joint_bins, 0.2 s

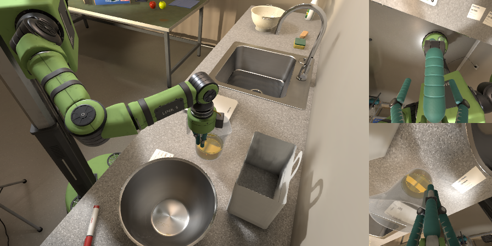R joints 42 66 -35 85 73 -94 68, 471 -460 115, 6 4 -100, -85 -51 -7, 6. L joints 123 3 -75 83 -57 109 -90, 346 -57 450, 0 0 -100, 0 -100 0, 102. Torso joints 854. Camera 274 -881 673, 22 67 -71, 95 -31 0

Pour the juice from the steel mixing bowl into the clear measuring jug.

132 129 130 129 130 123 128 0 128 128 128 127 128 128 128 255 128
